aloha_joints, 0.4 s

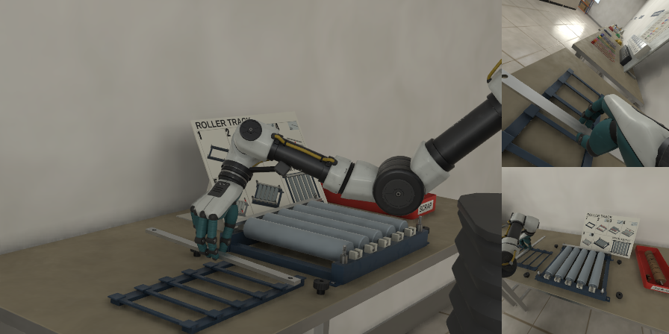R joints 38 10 71 41 -90 -57, 580 -224 77, 0 0 -100, 52 85 0, 14, tips 15 32 124, 22 61 125, 6 61 125, -10 41 57, -21 40 52. Torso joints 428. Base. Camera 378 1199 532, 10 -98 -19, -99 -11 5
[0.665, 0.183, 1.244, 0.710, -1.571, -0.990, 0.14, 0.015, 0.032, 0.124, 0.022, 0.061, 0.125, 0.006, 0.061, 0.125, -0.010, 0.041, 0.057, -0.021, 0.040, 0.052, 0.428, 0.000, 0.000, 0.000]

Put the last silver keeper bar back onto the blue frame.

[0.656, 0.225, 1.373, 0.732, -1.640, -0.868, 0.01, 0.019, 0.065, 0.108, 0.020, 0.042, 0.118, 0.005, 0.045, 0.118, -0.010, 0.041, 0.057, -0.021, 0.041, 0.052, 0.428, 0.000, 0.000, 0.000]
